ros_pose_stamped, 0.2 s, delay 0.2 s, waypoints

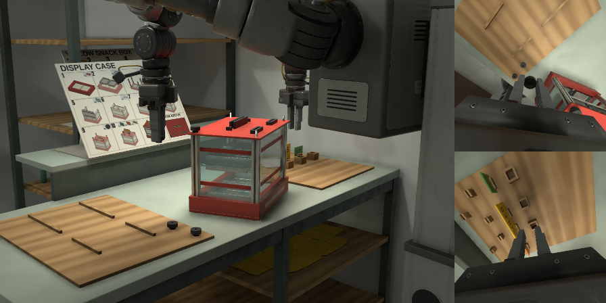R 643 -318 147, 0 0 -100, -100 0 0, 20. L 444 334 224, 0 0 -100, 65 -76 0, 24. Base. Camera -587 957 454, 76 -61 -22, -63 -78 0
right_pose: {position: {x: 0.6426, y: -0.3181, z: 0.1469}, orientation: {x: 0.707, y: -0.708, z: 0.000, w: 0.000}}
right_gripper: {position: 0.0202}
left_pose: {position: {x: 0.4441, y: 0.3343, z: 0.2243}, orientation: {x: 0.938, y: 0.346, z: 0.000, w: 0.002}}
left_gripper: {position: 0.0236}
base: {forward: 0.0000, left: 0.0000, turn_left: 0.000}

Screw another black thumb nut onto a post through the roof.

right_pose: {position: {x: 0.6428, y: -0.3177, z: 0.1471}, orientation: {x: 0.708, y: -0.706, z: 0.001, w: 0.001}}
left_pose: {position: {x: 0.4455, y: 0.3114, z: 0.2640}, orientation: {x: 0.886, y: 0.463, z: 0.000, w: -0.002}}
left_gripper: {position: 0.0189}
